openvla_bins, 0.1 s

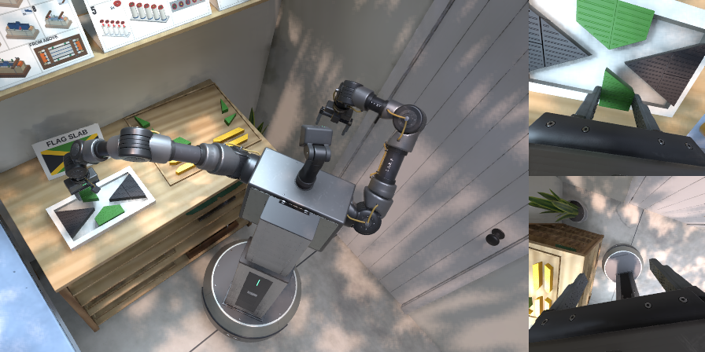R 284 -211 1741, -17 52 84, 92 39 -5, 110. L -699 68 1600, -17 52 84, -76 47 -45, 54. Base. Camera 1574, 17 -52 -84

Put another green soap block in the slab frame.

128 128 128 128 128 128 255 127 128 130 128 128 128 116 128 128 128
